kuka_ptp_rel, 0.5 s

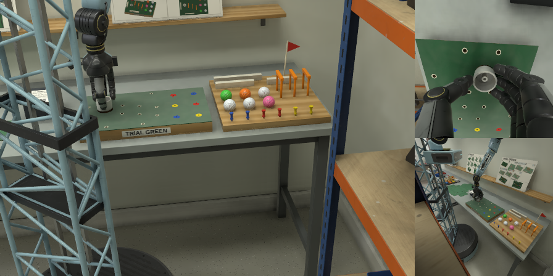R joints -19 81 10 131 16 -35 -32, 325 171 61, 3 2 -100, 77 63 4, 47, tips 0 -34 176, 30 28 177, 0 36 179, -30 28 177. Torso joints 893. Base. Camera -860 -1033 832, 73 48 -50, 53 -85 -3

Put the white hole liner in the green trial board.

PTP_REL {A1 0.30, A2 1.28, A3 -0.06, A4 -0.80, A5 -0.68, A6 -0.82, A7 0.10}
GRIP(32.0)
SET_thumb({thumb_x 0.0, thumb_y -1.7, thumb_z 0.1})
SET_middle({middle_x 0.0, middle_y 1.8, middle_z 0.9})
SET_ring({ring_x 0.0, ring_y 1.0, ring_z -0.1})
